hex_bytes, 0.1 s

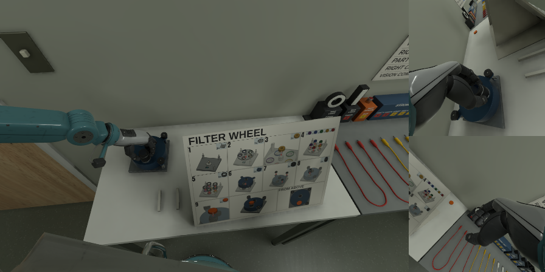R 507 278 260, 0 100 0, -21 0 98, 34, tips 15 22 125, 24 72 125, 6 71 125. L -207 541 339, 0 100 -1, -83 -1 -55, 27, tips 16 -26 124, 24 -68 126, 6 -68 125. Base. Head 10 52. Camera 621, 0 79 61, 100 0 0

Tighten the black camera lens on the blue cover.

800800800800800800A3E8008008008008008008008008007F87FD8008027FE8F1DFA800800800800800800800800800800800800800800
